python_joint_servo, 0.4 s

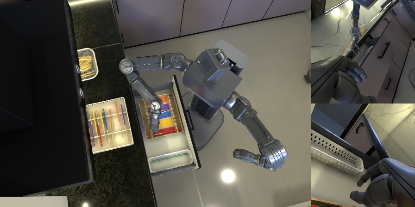R joints 71 57 -114 132 3 -47 81, 398 -107 152, 14 12 -98, 83 52 18, 2, tips 19 26 105, 18 52 106, 4 29 64, -7 28 54, -17 30 50. L joints -43 133 -56 115 -137 -72 172, 199 388 223, 9 -33 -94, -24 91 -34, 36, tips 13 -15 105, 18 -63 105, 3 -64 106, -10 -64 102, -23 -66 92. Torso joints 703. Base. Camera 696 162 1847, -24 -22 -94, -64 77 -1
right.servo_j([1.240, 0.990, -1.991, 2.297, 0.044, -0.825, 1.420])
right.gripper.move(0.002)
right.move_thumb(0.019, 0.026, 0.105)
right.move_index(0.018, 0.052, 0.106)
right.move_middle(0.004, 0.029, 0.064)
right.move_ring(-0.007, 0.028, 0.054)
right.move_little(-0.017, 0.030, 0.050)
left.servo_j([-0.744, 2.329, -0.973, 2.004, -2.394, -1.258, 3.005])
left.gripper.move(0.036)
left.move_thumb(0.013, -0.015, 0.105)
left.move_index(0.018, -0.063, 0.105)
left.move_middle(0.003, -0.064, 0.106)
left.move_ring(-0.010, -0.064, 0.102)
left.move_little(-0.023, -0.066, 0.092)
torso.move(0.703)
base.move(0.000, 0.000, 0.000)

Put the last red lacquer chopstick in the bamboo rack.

right.servo_j([1.489, 1.085, -1.888, 2.306, 0.431, -1.016, 1.437])
right.move_thumb(0.019, 0.027, 0.105)
right.move_ring(-0.007, 0.028, 0.055)
right.move_little(-0.016, 0.029, 0.050)
left.servo_j([-0.740, 2.335, -0.979, 2.007, -2.394, -1.261, 3.005])
left.move_thumb(0.013, -0.014, 0.104)
left.move_little(-0.023, -0.067, 0.091)
torso.move(0.701)
